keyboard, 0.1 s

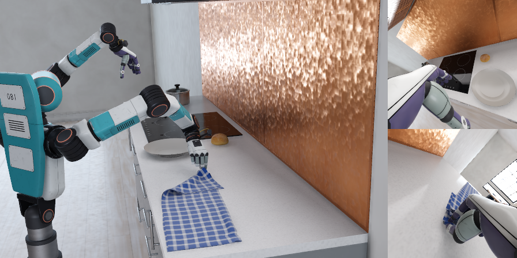R 7 685 1870, 4 99 -16, 28 -17 -94, 0, tips 15 40 120, 17 55 121, 7 32 70, -8 29 64, -17 31 57. L -309 301 2176, 0 100 0, -56 0 -83, 93, tips 15 10 122, 21 -103 119, 4 -105 123, -13 -106 119, -28 -102 98. Camera 1615, -1 26 97, 100 5 0

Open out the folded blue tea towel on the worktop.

R> s1 thumb -1 -6 4 index -2 8 6 middle -1 1 4 ring -1 1 3 little -1 0 1
